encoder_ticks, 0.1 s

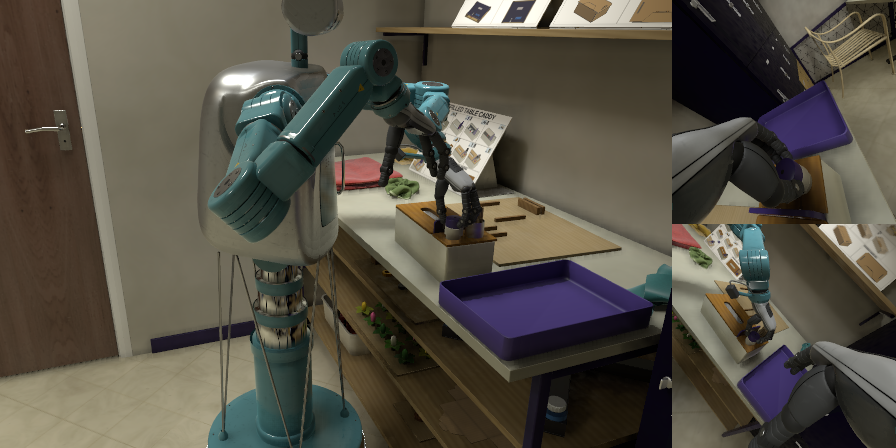R joints 23 73 24 135 102 -94 7, 338 -314 1123, 0 0 -100, 77 64 -1, 96, tips 15 -12 123, 21 106 124, 4 106 125. L joints 94 9 -95 108 49 -71 72, 431 -96 967, 1 -2 -100, -82 57 -2, 30, tips 16 -23 124, 21 -67 125, 4 -70 125. Torso joints 303. Base. Camera 358 -1257 1375, -15 93 -34, 99 16 0
2307,2875,2324,3579,3205,982,2130,96,15,-12,123,21,106,124,4,106,125,3116,2146,972,3273,2607,1235,2871,30,16,-23,124,21,-67,125,4,-70,125,303,0,0,2048

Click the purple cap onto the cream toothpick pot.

2307,2875,2324,3579,3205,982,2130,96,15,-12,123,21,106,124,4,106,125,3110,2146,968,3271,2599,1238,2873,15,17,-48,117,20,-53,121,5,-60,122,303,0,0,2048
